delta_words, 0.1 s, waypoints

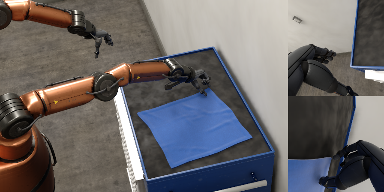R 131 1259 1500, 56 80 -22, 36 0 93, 29, tips 13 11 105, 13 67 105, 5 37 63, -9 34 55. L -274 1103 1612, 0 100 0, -55 0 -84, 81, tips 13 10 103, 18 -89 104, 3 -89 105, -11 -90 102. Camera 2238, -6 65 76, 100 10 0

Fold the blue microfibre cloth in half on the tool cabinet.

R down 4 near 1 close 1t500500500i500499500m500500500r500500499 L right 0
